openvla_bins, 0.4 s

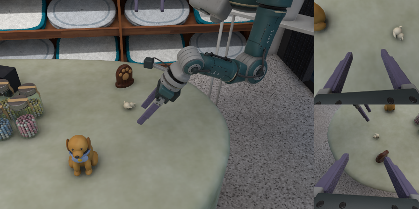R -28 -342 992, -2 100 -5, -100 -2 6, 80. L -41 24 849, -55 60 58, 13 -62 77, 64. Camera 1430, 2 -77 -63

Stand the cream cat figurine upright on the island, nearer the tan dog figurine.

128 128 128 128 128 128 255 102 85 172 126 150 148 254
